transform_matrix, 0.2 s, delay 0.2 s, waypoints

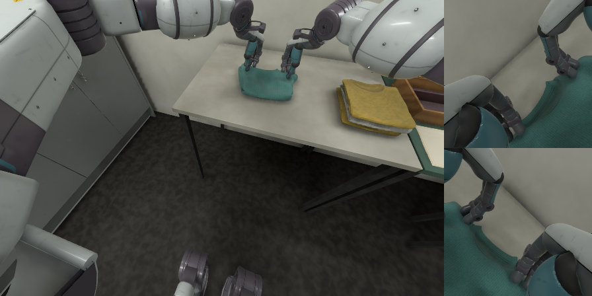R 958 -70 43, 1 1 -100, 94 35 2, 28, tips 21 34 153, 30 82 154, 6 83 155. L 960 99 45, 0 0 -100, -94 33 0, 28, tips 22 -34 153, 30 -82 155, 6 -82 154. Base. Head 17 57. Camera 246 21 411, 52 16 -84, 29 -96 0
right matrix: -0.354 0.935 0.014 0.958 0.935 0.354 0.009 -0.070 0.003 0.016 -1.000 0.043; gripper: 0.028; thumb: 0.021 0.034 0.153; index: 0.030 0.082 0.154; middle: 0.006 0.083 0.155
left matrix: -0.335 -0.942 0.000 0.960 -0.942 0.335 -0.004 0.099 0.004 -0.001 -1.000 0.045; gripper: 0.028; thumb: 0.022 -0.034 0.153; index: 0.030 -0.082 0.155; middle: 0.006 -0.082 0.154
base: 0.000 0.000 0.000
head: 0.297 0.992

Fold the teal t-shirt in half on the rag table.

right matrix: -0.363 0.932 0.015 0.958 0.932 0.363 0.001 -0.070 -0.005 0.015 -1.000 0.041; gripper: 0.020; thumb: 0.021 0.038 0.153; index: 0.030 0.078 0.154; middle: 0.006 0.077 0.154
left matrix: -0.335 -0.942 0.007 0.960 -0.942 0.335 -0.002 0.099 -0.001 -0.008 -1.000 0.041; gripper: 0.021; thumb: 0.022 -0.038 0.153; index: 0.030 -0.077 0.155; middle: 0.006 -0.077 0.154
